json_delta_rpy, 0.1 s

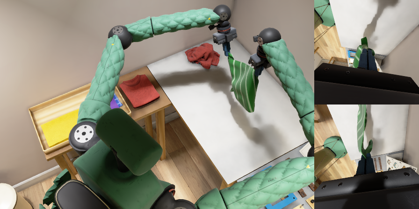R 816 -82 462, 0 1 -100, 94 -35 0, 2. L 912 135 365, -15 -41 -90, 94 -35 0, 2. Base. Camera -187 -426 1620, 41 40 -82, 67 -74 -4

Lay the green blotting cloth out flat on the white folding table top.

{"right": {"position": {"x": 1.2, "y": 2.5, "z": 7.0}, "rotation": {"roll": -1.1, "pitch": 0.5, "yaw": 0.0}, "grip": 0.00}, "left": {"position": {"x": -1.8, "y": -4.2, "z": -7.9}, "rotation": {"roll": -2.8, "pitch": 1.2, "yaw": 0.2}, "grip": 0.00}}
